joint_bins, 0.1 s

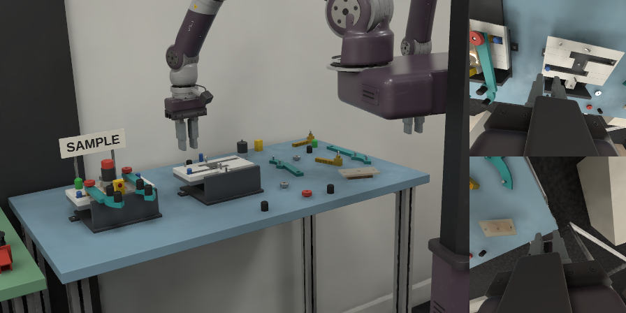R joints -7 43 29 96 -1 11 8, 422 -145 122, 1 0 -100, -1 -100 0, 22. L joints 37 56 18 71 0 34 -21, 445 480 141, 1 0 -100, 28 -96 0, 21. Torso joints 907. Base. Camera -1039 715 527, 94 -22 -27, -25 -97 -5

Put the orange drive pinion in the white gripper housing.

128 128 128 128 128 128 128 60 128 129 128 127 128 128 128 57 128 129 128 129
